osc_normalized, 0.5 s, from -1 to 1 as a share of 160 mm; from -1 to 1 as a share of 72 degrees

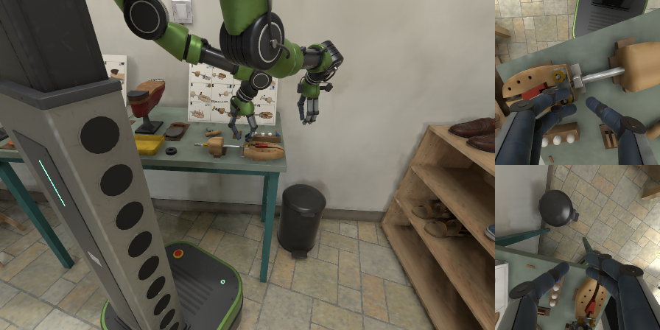R 546 -264 918, 0 -1 -100, -68 -73 1, 23, tips 0 -21 146, 12 19 146, -12 19 146. L 387 -88 859, -3 -10 -99, -10 99 -9, 17, tips 0 21 145, 12 -19 145, -12 -8 142. Base. Camera -292 -503 1265, 72 42 -56, 52 -86 2

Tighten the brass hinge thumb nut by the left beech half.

[0.001, -0.010, -0.003, 0.000, 0.000, 0.000, 0.64, 0.000, 0.000, 0.000, 0.000, 0.000, 0.000, 0.000, 0.000, 0.000, 0.001, -0.010, -0.002, 0.000, 0.000, 0.000, 0.64, 0.000, 0.000, 0.000, 0.000, -0.028, -0.001, 0.000, 0.000, 0.000, 0.001, -0.004, -0.001]
